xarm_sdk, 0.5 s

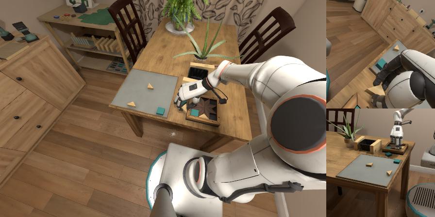R 396 145 85, 1 1 -100, -23 97 0, 18, tips 22 47 176, 34 86 178, 8 87 177, -14 61 79, -31 60 72. Base. Camera 6 175 668, 50 14 -85, 27 -96 0
arm.set_servo_cartesian([395.7, 145.4, 84.6, 179.8, 0.5, -166.5])
arm.set_gripper_position(113)
arm.move_thumb(21.7, 47.0, 176.5)
arm.move_index(33.9, 85.8, 178.4)
arm.move_middle(8.4, 87.1, 177.4)
arm.move_ring(-14.0, 61.4, 79.1)
arm.move_little(-31.2, 59.6, 71.9)
base.move(0.0, 0.0, 0.0)

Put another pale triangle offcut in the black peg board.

arm.set_servo_cartesian([432.7, 32.2, 87.2, 181.1, 0.1, -174.0])
arm.set_gripper_position(20)
arm.move_thumb(23.4, 64.5, 171.3)
arm.move_index(31.9, 75.5, 175.3)
arm.move_middle(8.1, 78.8, 173.9)
arm.move_ring(-14.2, 61.7, 78.8)
arm.move_little(-30.3, 58.7, 72.3)
base.move(0.1, 0.0, 0.0)
